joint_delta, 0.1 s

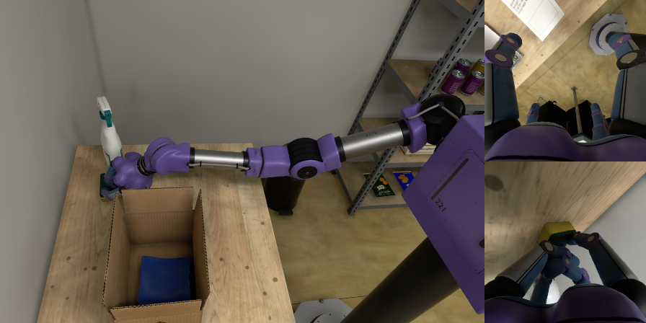R joints 55 9 38 10 -59 31, 936 -429 41, 67 -23 -71, 67 -23 71, 0, tips 0 23 143, 14 1 178, 0 -25 100, -14 1 179. L joints -1 137 118 -70 81 -93, 444 406 299, 0 0 -100, 0 -100 0, 195, tips 0 110 179, 110 0 179, 0 -110 179, -110 0 179. Camera 781 300 940, -24 -64 -73, -97 21 13

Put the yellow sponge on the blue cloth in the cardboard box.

R487504530530461499501t500505495i500499500m500500508r499499500
